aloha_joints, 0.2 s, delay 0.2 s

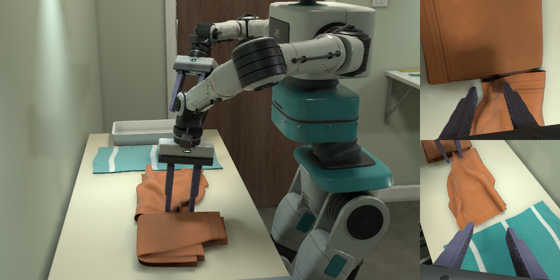R joints 57 81 -59 138 -95 58 1, 383 -186 941, 33 47 -82, 82 -58 0, 59. L joints 95 41 -120 113 -105 62 166, 425 182 789, 12 0 -99, 99 0 12, 47. Torso joints 344. Base. Camera 512 1385 1344, -13 -94 -30, -99 13 0
[1.657, 0.721, -2.091, 1.973, -1.827, 1.085, 2.894, 0.36, 0.994, 1.407, -1.029, 2.409, -1.665, 1.005, 0.020, 0.46, 0.344, 0.000, 0.000, 0.000]

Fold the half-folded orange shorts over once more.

[1.596, 0.723, -2.063, 1.953, -1.870, 1.088, 2.894, 0.36, 0.998, 1.405, -1.025, 2.407, -1.660, 1.011, 0.020, 0.46, 0.342, 0.000, 0.000, 0.000]
